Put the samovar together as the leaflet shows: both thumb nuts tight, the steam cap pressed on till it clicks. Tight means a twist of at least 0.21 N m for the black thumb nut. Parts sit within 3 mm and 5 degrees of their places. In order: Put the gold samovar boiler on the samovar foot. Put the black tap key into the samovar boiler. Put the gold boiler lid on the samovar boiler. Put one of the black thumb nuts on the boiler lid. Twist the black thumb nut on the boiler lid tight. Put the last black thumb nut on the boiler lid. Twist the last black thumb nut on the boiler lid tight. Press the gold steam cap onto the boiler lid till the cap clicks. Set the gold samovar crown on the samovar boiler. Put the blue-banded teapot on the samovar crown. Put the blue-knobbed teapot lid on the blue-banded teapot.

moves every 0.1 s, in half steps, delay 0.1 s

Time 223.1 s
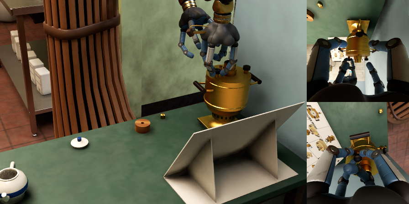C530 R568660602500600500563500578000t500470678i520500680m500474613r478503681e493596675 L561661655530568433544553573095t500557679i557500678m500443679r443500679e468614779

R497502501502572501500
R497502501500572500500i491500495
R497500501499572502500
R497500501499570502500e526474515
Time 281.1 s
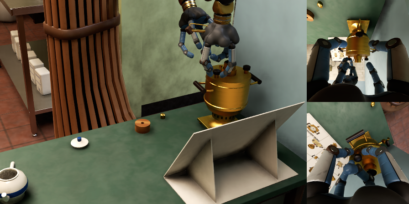C530 R568660602500600500572500570000t500469679i530500679m500474613r470500679e494595676 L561661655530568433544553573095t500557679i557500678m500443679r443500679e468614779

R497500501500402500500e482516473
R497500501501408498500
R497500501501442498500
hold
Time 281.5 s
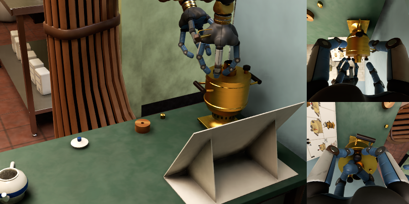C530 R567661602500600500506500600000t500469679i530500679m500474613r470500679e489599671 L561661655530568433544553573095t500557679i557500678m500443679r443500679e468614779

hold
hold
R497498501500500500500i496500500r504500500
hold
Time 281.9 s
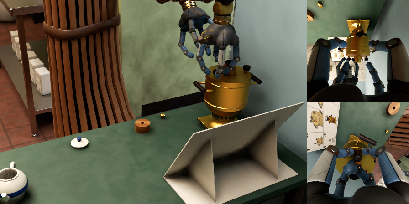C530 R567661602500600500497500600000t500469679i530500679m500474613r470500679e489600670 L561661655530568433544553573095t500557679i557500678m500443679r443500679e468614779

Ri496500500r504500500
Ri496500500r504500500
Ri496500500r504500500
Ri496500500r504500500
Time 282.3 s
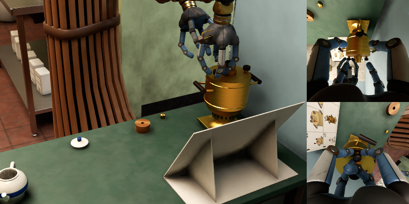C530 R567661602500600500497500600000t500469679i525500680m500474613r475500679e489600670 L561661655530568433544553573095t500557679i557500678m500443679r443500679e468614779

Ri496500500r504500500
Ri496500500r504500500
Ri495500499r504500500
Rr504500500
Ri495501498r505500499
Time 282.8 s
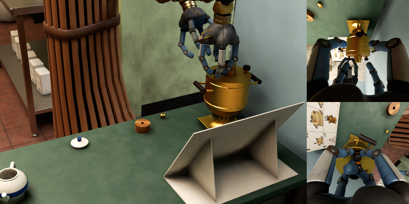C530 R567660602500600500497500600000t500469679i521500680m500474613r477500681e489599670 L561661655530568433544553573095t500557679i557500678m500443679r443500679e468614779

Ri494501498r506500498
R496500498500508500500r509500496
R496500498500542500500i493501497e515488510
R497498501500580500500i492500496r509498496
R497498501500598500500
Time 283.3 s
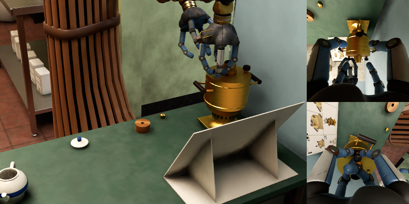C530 R567661602500600500511500599000t500470678i520500680m500474613r478502681e490599671 L561661655530568433544553573095t500557679i557500678m500443679r443500679e468613779

R497500501500600500500e528478525
R497498501500600500500
R496498500499600502500e529472523
R496498498499600502500
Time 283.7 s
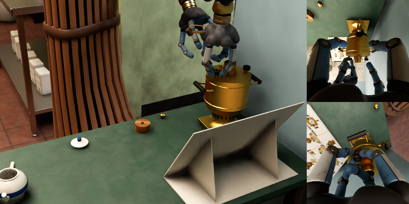C530 R568660602501600500576499565000t500470678i520500680m500474613r477502681e495595677 L561661655530568433544553573095t500557679i557500678m500443679r443500679e468614779

R496498500500600500500e530470521
R496498500500600500500
R496498500499592502500
R496498500499556502500e521478508
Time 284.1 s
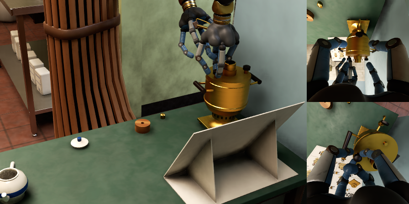C530 R568661602501600500600499493000t500470678i520501680m500474613r478503681e500588682 L561661655530568433544553573095t500557679i557500678m500443679r443500679e468614779

R496498498500520500500
hold
hold
Ri504500500r496500500
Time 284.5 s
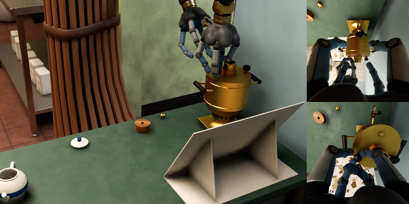C530 R568661602500600500595500468000t500470678i521501680m500474613r478502681e503586684 L561661655530568433544553573095t500557679i557500678m500443679r443500679e468613779

hold
R496498500i504500500r496500500
R496498500500498500500i504500500r495500500
Ri504500500r496499500
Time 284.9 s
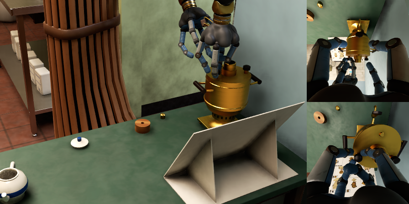C530 R568661602500600500595500468000t500470678i525501680m500474613r474502681e503586684 L561661655530568433544553573095t500557679i557500678m500443679r443500679e468613779

R498498499i504499500r496498500
Ri504499500
Ri503500499r498499499
Ri501500499
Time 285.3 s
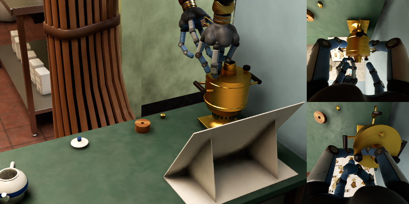C530 R568660602500600500595500469000t500470678i530500680m500474613r470501681e503586684 L561661655530568433544553573095t500557679i557500678m500443679r443500679e468614779

Rr500499499
Rr501499499
hold
R497498501500494500500
R498498499500458500500
R496498498500420500500
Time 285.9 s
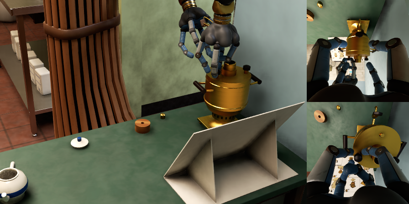C530 R568660602500600500597500475000t500469679i530500679m500474613r471500679e502586684 L561661655530568433544553573095t500557679i557500678m500443679r443500679e468614779

R496500498500402500500e478526476
R497500501501400498500
R497498501501400498500
R497498501501400498500e480522473
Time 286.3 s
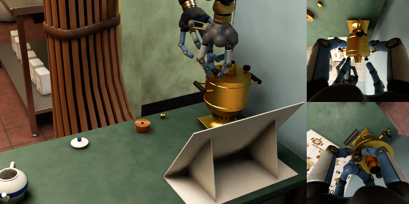C530 R568660602500600500589500546000t500469679i530500679m500474613r471500679e497592679 L561661655530568433544553573095t500557679i557500678m500443679r443500679e468614779

R497500501502400501500
R498500499500400500500
R497498501501400498500e481518475
R497498501501408498500
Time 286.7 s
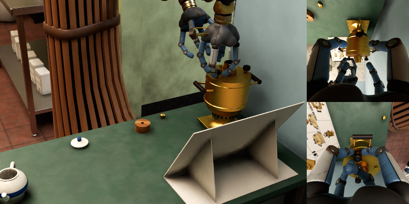C530 R567660602499600500531501595000t500469679i530500679m500474613r471500679e492597673 L561661655530568433544553573095t500557679i557500678m500443679r443500679e468614779

R498500499501444498500
hold
R497498501500498500500
hold
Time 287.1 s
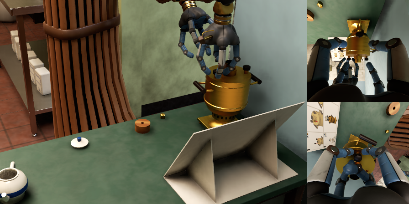C530 R568661602500600500497500600000t500469679i530500679m500474613r471500679e489599670 L561661655530568433544553573095t500557679i557500678m500443679r443500679e468614779

Ri496500500r504500500
hold
Ri496500500r504500500
Ri496500500r504500500
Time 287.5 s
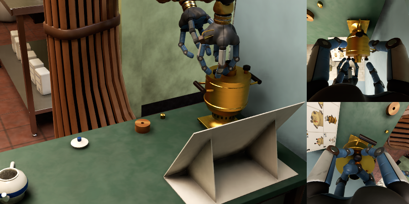C530 R567660602500600500497500600000t500469679i527500679m500474613r474500679e489599670 L561661655530568433544553573095t500557679i557500678m500443679r443500679e468614779

Ri496500500r504500500
Ri496500500r504500500
Ri496500500r504500500
Ri496500500r504501500
